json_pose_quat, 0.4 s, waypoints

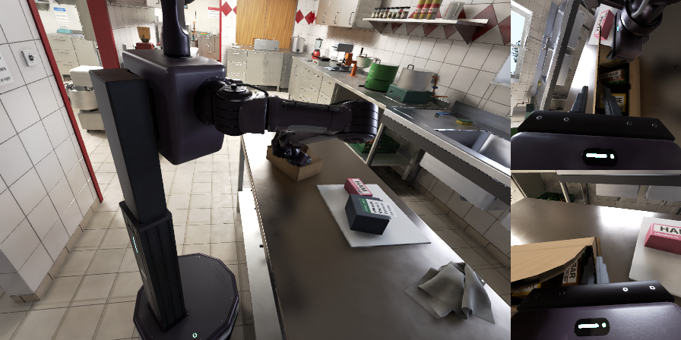R 540 -194 95, 85 -14 -51, -17 -99 -1, 3. L 509 -49 198, 54 -64 -54, -63 11 -77, 28. Base. Camera -288 -651 604, 62 57 -54, 72 -69 8
{"right": {"position": [0.540, -0.194, 0.095], "rotation": [0.037, 0.865, -0.078, 0.494], "gripper": 0.003}, "left": {"position": [0.509, -0.049, 0.198], "rotation": [0.069, -0.465, 0.743, -0.476], "gripper": 0.028}, "base": [0.000, 0.000, 0.000]}

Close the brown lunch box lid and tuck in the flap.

{"right": {"rotation": [0.034, 0.865, -0.079, 0.494], "gripper": 0.045}, "left": {"position": [0.510, -0.049, 0.198], "rotation": [0.068, -0.465, 0.744, -0.475], "gripper": 0.022}}
